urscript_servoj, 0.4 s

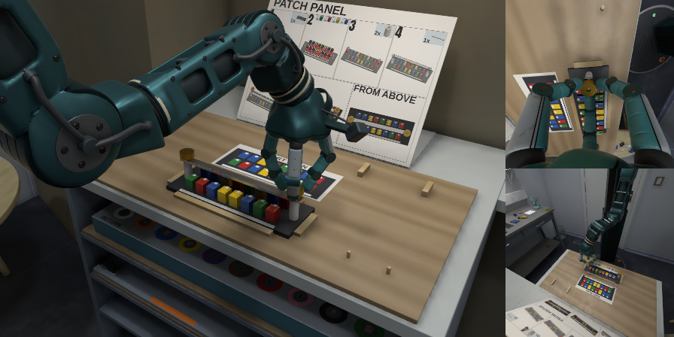R joints 36 16 88 -18 -68 -152, 425 -291 79, 0 1 -100, -46 89 1, 24, tips 0 -22 152, 17 10 152, -17 10 152. Torso joints 827. Base. Camera -178 -289 464, 86 9 -51, 10 -99 0
servoj([0.6323, 0.2709, 1.5395, -0.3070, -1.1870, -2.6605])
rq_move(213)
set_thumb([0.000, -0.022, 0.152])
set_index([0.017, 0.010, 0.152])
set_middle([-0.017, 0.010, 0.152])
set_torso([0.827])
set_base([0.000, 0.000, 0.0000])

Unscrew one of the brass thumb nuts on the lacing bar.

servoj([0.5459, 0.4268, 1.2993, -0.6858, -1.6032, -1.7784])
rq_move(191)
set_thumb([0.000, -0.027, 0.152])
set_index([0.022, 0.013, 0.153])
set_middle([-0.024, 0.013, 0.152])
set_base([0.000, 0.000, -0.0004])
